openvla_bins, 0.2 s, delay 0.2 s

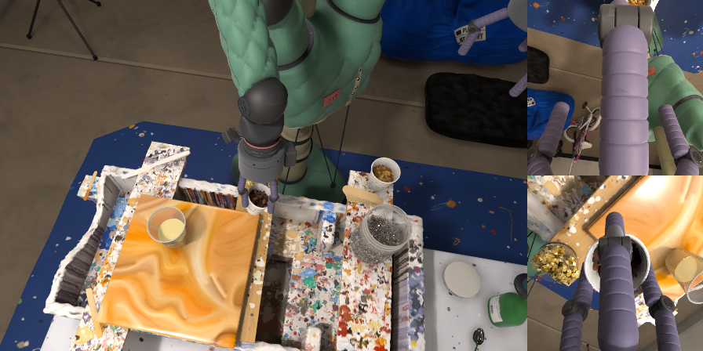R -7 49 751, -2 69 72, -28 69 -67, 48. L 370 -174 578, -1 45 89, -82 51 -26, 102. Camera 1075, 1 -45 -89

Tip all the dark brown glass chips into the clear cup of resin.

85 130 119 123 123 147 114 128 128 128 128 128 128 255
